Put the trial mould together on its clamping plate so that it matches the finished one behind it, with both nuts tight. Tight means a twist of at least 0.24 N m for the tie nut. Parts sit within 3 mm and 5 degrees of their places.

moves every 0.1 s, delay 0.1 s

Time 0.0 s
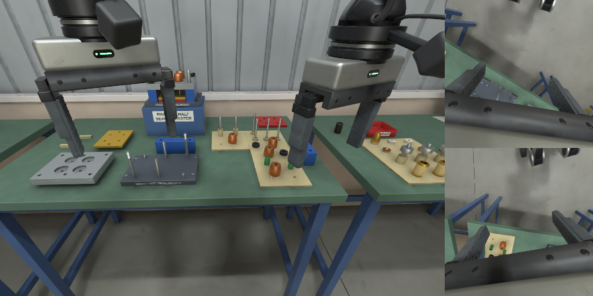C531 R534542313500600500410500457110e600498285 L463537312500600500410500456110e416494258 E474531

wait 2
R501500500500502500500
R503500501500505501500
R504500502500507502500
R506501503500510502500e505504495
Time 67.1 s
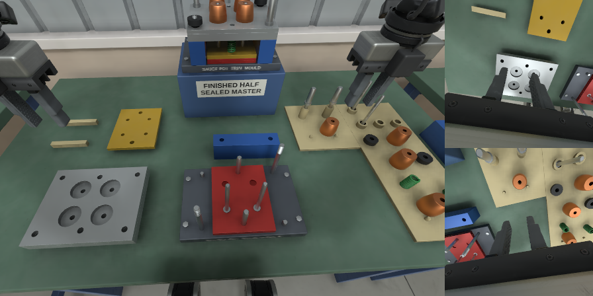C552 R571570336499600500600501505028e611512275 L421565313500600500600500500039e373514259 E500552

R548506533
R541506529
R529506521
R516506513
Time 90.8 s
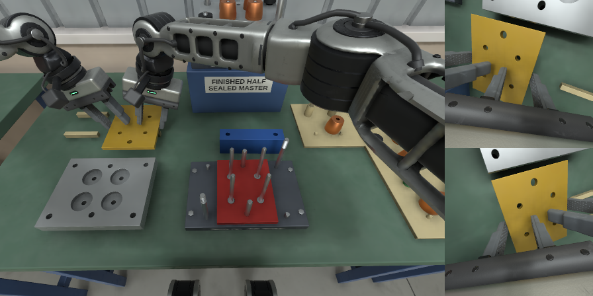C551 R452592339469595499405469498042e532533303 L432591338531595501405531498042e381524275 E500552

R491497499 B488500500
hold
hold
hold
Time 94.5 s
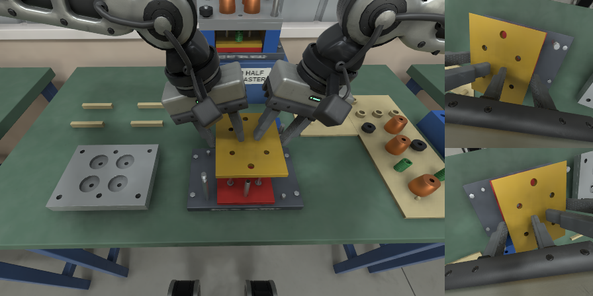C552 R517573310469595501405469498042e603522287 L498573309529596501404529499043e412505297 E500552

R491502499 L509501500
R491503499 L509502500
R491506499 L510505500
R491510499 L510509499
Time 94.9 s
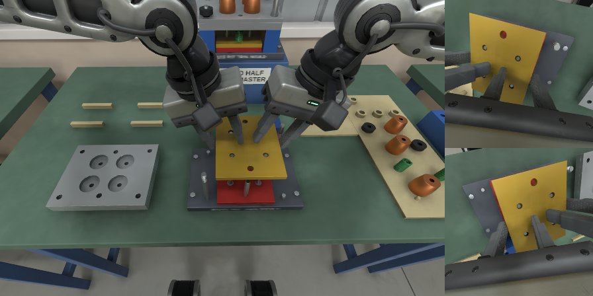C552 R517575310469595501405469498042e603524287 L498575309530596501404530499043e413506298 E500552

R491513499 L509512499
R491513499 L509512499
R491510499 L509510499
R491507499 L510507500
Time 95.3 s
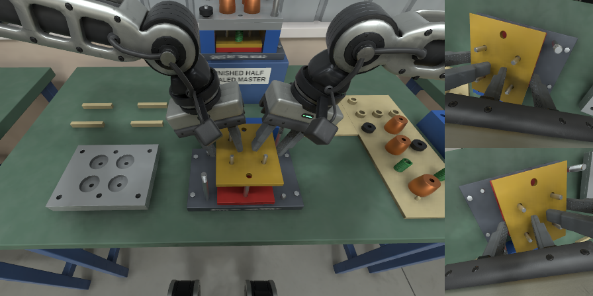C552 R517581310469595501405469498042e603527287 L498581309530595501405530499042e413509299 E500552

R491505499 L510504499
R491503499 L509502499
R491503499 L509502499
R491504499 L509503500
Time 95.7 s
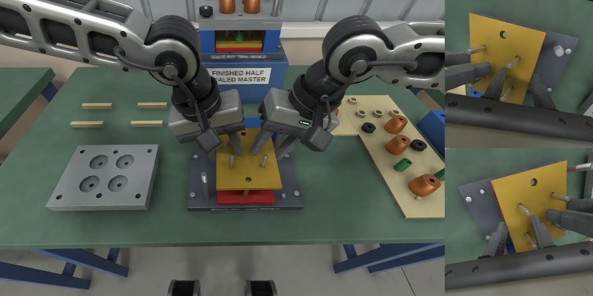C552 R517584310469595501405469498042e603528287 L498584309530595502405530499042e413510299 E500552

R491508499 L510507500
R491512499 L510511500
R491515499e499506501 L509515500e504506503
R491517499 L509516499e506509504
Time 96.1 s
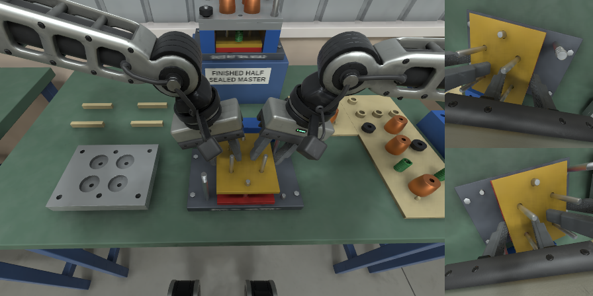C552 R518590310469595501405469499042e603530287 L498590309530595501405530499042e414513300 E500552

R491515499 L509514499501501496500e505511504
R491512499 L509512499e503509503
R491508499 L509508500
R491505500 L509504500
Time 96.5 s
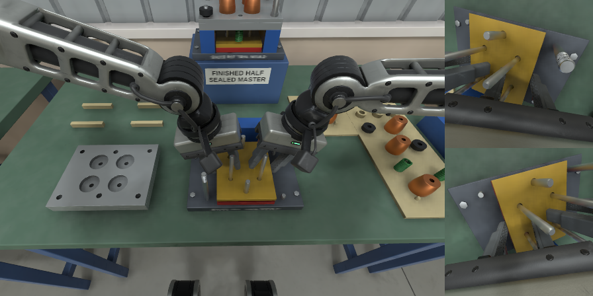C552 R517596310469595501405469498042e603533287 L498596309529596501404530499042e416516302 E500552

R491503499 L509502500
R491502499 L509502500
R491501499 L510501500
R491502499
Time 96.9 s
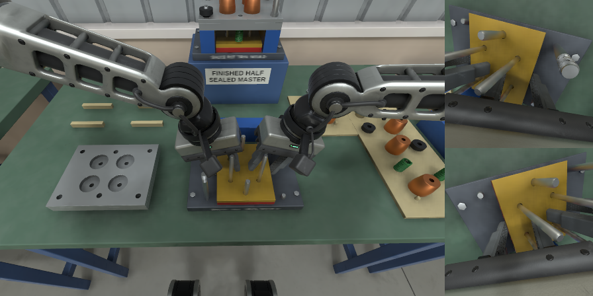C551 R518598310469595501405469498042e602533288 L498598310529596502404529499042e416517302 E500552

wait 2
R494502499 L506501499
R498502499 L502501499
R502502499 L498501499
R504500499 L496499499
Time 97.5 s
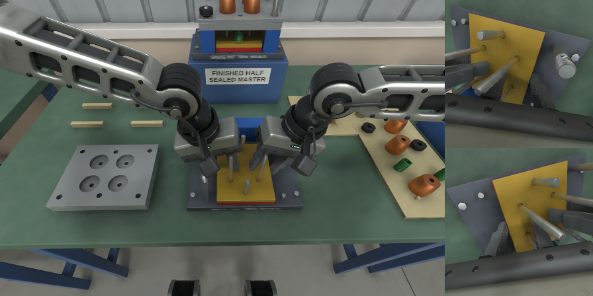C552 R518598310467594501406467498039e604534286 L498598309532595502405532500040e414517301 E500552

R504487500 L496488500
R502472500 L498473500
R501455500 L499457500
R504446500500501500500 L498448501500498500500e493473489
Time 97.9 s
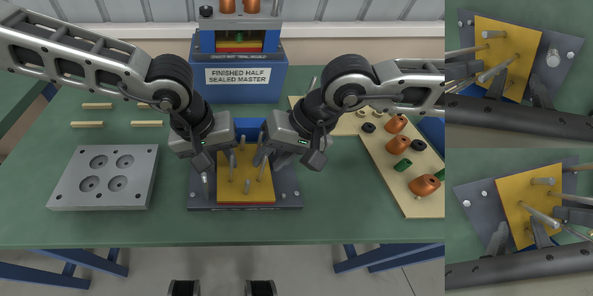C552 R519590309465594501406465498039e606529284 L496590309533594502406533500039e410512299 E500552

R522457500500506497500 L492455501499486501500e492470486
R544476501499512493500 L485469502499472503500
R560493501498517492500e527494462 L479483503499463504500
R568504501498519491500 L475491504498458504500
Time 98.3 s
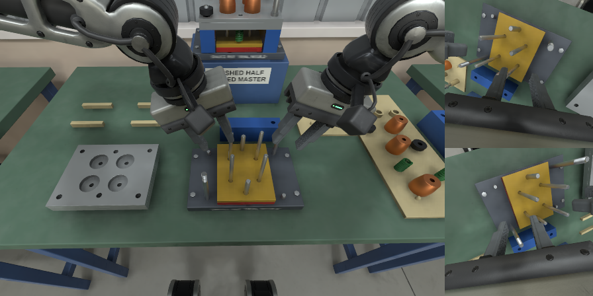C552 R532574310471596504405471510039e614523273 L492572310529595510409531473039e407500292 E500552

R571510501497519490500 L473494504497456504500
R571512501497518490500 L472495503496456504500
R571512500497517491500 L472496502496456503500e498484488
R571513499496516492500 L471496501496455502500e498485488
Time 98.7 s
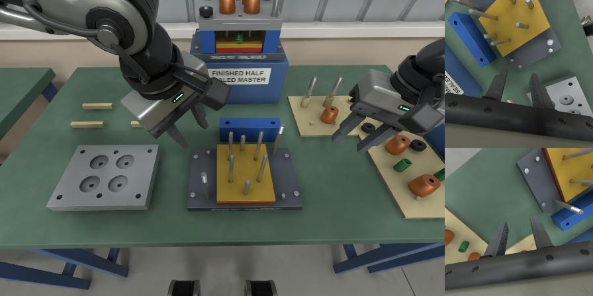C552 R563578310486599507408485537039e623527254 L480570311513597520443523421039e405493287 E500552

R570514500496515493500 L471495501495455502500e496489489
R570514500496514493500 L471496501495456501500e494492490
R570515499496512494500 L471496500495456500500e491494489
R568516499497509495500 L471496500495456499500e489496489
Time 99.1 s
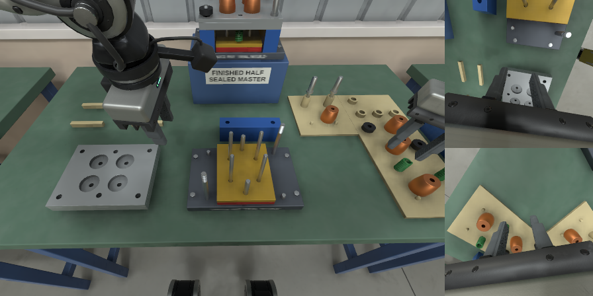C552 R593583310496600503418495557039e626529242 L467568311499599516506516402039e402489282 E500552

R563516500498505497500 L471496500496456498500e486498487
R555516500499502498500 L470497500496456498500e484500485
R539514500 L469496500496456497500e478510486
R523511500 L467496500497456497500e472517485
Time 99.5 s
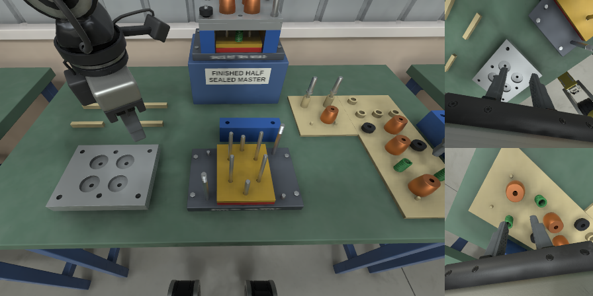C552 R618590310499600500422499563039e626530238 L454566311494600507567509426039e394490276 E500552

R510506501500500499500 L464497500497456496500e469523483
L461497501498458496500e466530479
L454498502499464497500e467530472
L450499502500473498500e471529469
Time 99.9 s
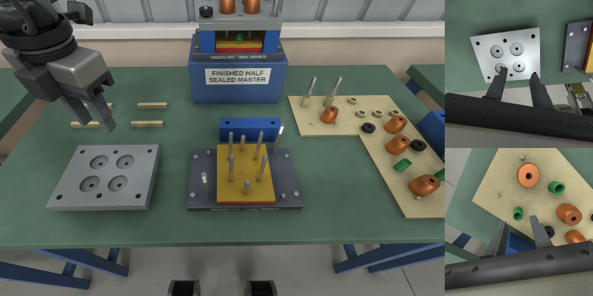C552 R622592310500600500422500563039e626530238 L437565312498600500598502481039e380502266 E500552

L458501502500485499500e479526476
L471504502
L486504501
hold
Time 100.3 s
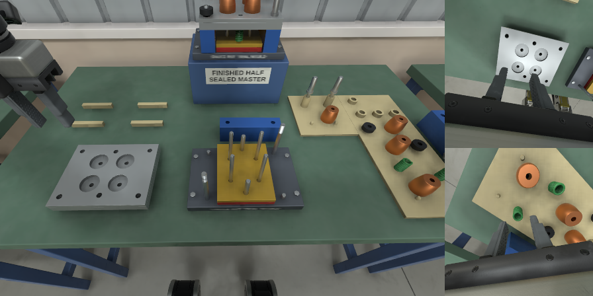C552 R622592310500600500422500563039e626530238 L422565312500600500600500501039e373510258 E500552

L500500500
hold
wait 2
L500500501
hold
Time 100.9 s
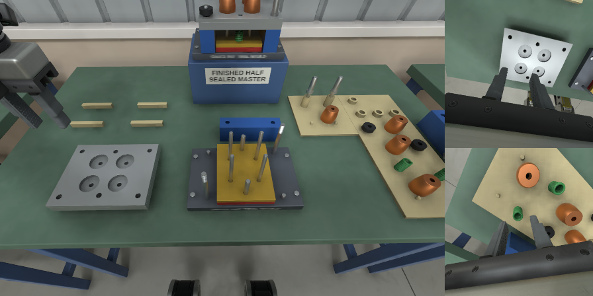C552 R622592310500600500422500563039e626530238 L421565312500600500600500500039e373510258 E500552

L500500501
hold
hold
hold
R500511498
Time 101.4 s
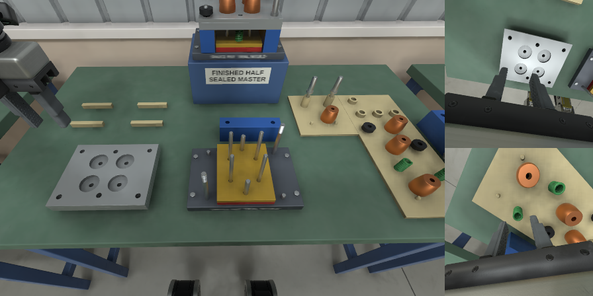C552 R622592310500600500422500563039e626530238 L421565313500600500600500500039e373510258 E500552

R500522497
R500524498500501501500
R499519500
R500511500500500500500
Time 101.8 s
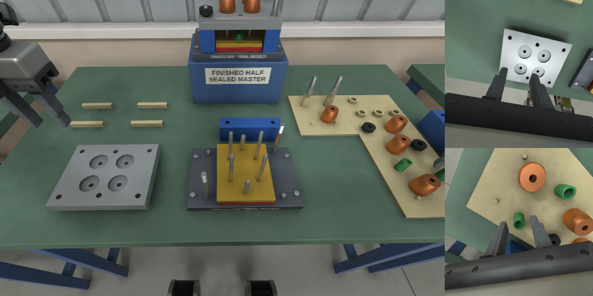C552 R622601309499600500423500563039e626530239 L421565313500600500600500500039e373510258 E500552

R500504500500500500461
R500500500500500500500
hold
hold
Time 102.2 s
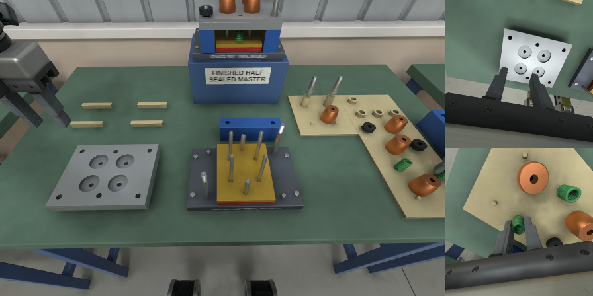C552 R622602309500600500422500563020e626530239 L421565313500600500600500500039e373510258 E500552

R500498500
R500488500
R497477500500501500500
R481469498500505500500
R463465496500509500500
